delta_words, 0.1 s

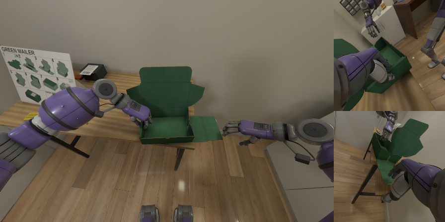R 295 461 206, -19 98 9, -84 -21 50, 64, tips 15 7 124, 21 86 126, 4 86 125, -12 87 122. L -109 446 263, 0 100 0, -99 1 14, 3, tips 16 -35 124, 22 -54 125, 5 -51 124, -11 -49 121. Base. Head 0 52. Camera 1306, 0 79 62, 100 0 0

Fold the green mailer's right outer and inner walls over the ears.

R right 17 down 12 near 1 tipaway 4 ccw 6 tipleft 5 open 1t500500500i500500500m500500500r500500500 L right 0 cw 1 tipleft 1 close 3t500461479i497524487m500514491r500503498 B500500500 E500500
